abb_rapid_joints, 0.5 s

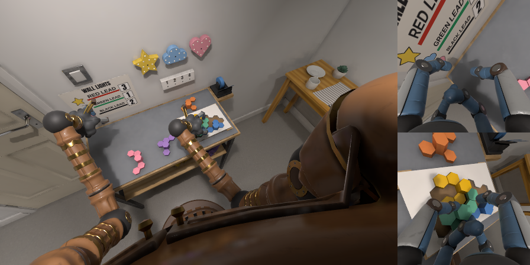R joints 20 -3 -41 108 -39 -93 158, 588 -220 73, 37 -51 -78, -82 -58 -1, 32, tips 0 -26 180, 52 0 179, 0 25 179, 26 0 113. L joints 2 12 8 112 6 -92 78, 727 303 193, 54 -4 -84, -8 -100 0, 50, tips 0 35 179, 52 0 179, 0 -35 179, 26 0 113. Torso joints 468. Base. Camera 98 -23 915, 46 -18 -87, -36 -93 0
T_ROB_R: MoveAbsJ [19.8,-2.6,-40.5,108.5,-39.0,-93.4,158.4], vmax, fine, tool0;
T_ROB_R: g_MoveTo 31.8;
T_ROB_R: Set_thumb [0.0,-26.2,179.5];
T_ROB_R: Set_index [52.2,-0.1,179.0];
T_ROB_R: Set_middle [-0.4,25.2,179.5];
T_ROB_R: Set_ring [26.1,-0.1,113.2];
T_ROB_L: MoveAbsJ [1.7,11.7,7.7,112.4,6.2,-91.9,77.9], vmax, fine, tool0;
T_ROB_L: g_MoveTo 49.9;
T_ROB_L: Set_thumb [0.0,34.8,178.5];
T_ROB_L: Set_index [52.2,0.0,179.3];
T_ROB_L: Set_middle [0.3,-34.8,179.4];
T_ROB_L: Set_ring [25.7,0.0,113.3];
Set_torso [467.6];
Set_base [0.0,0.0,0.0];

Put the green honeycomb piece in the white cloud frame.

T_ROB_R: MoveAbsJ [20.0,-3.3,-40.0,108.1,-39.0,-91.6,157.5], vmax, fine, tool0;
T_ROB_R: g_MoveTo 16.8;
T_ROB_R: Set_thumb [0.0,-17.6,175.6];
T_ROB_R: Set_index [53.0,-0.1,179.5];
T_ROB_R: Set_middle [-0.1,13.4,174.0];
T_ROB_R: Set_ring [26.0,-0.1,113.9];
T_ROB_L: g_MoveTo 50.5;
T_ROB_L: Set_index [51.9,0.0,179.2];
T_ROB_L: Set_middle [0.3,-34.7,179.5];
T_ROB_L: Set_ring [25.7,0.0,113.0];
Set_base [0.2,0.0,0.0];
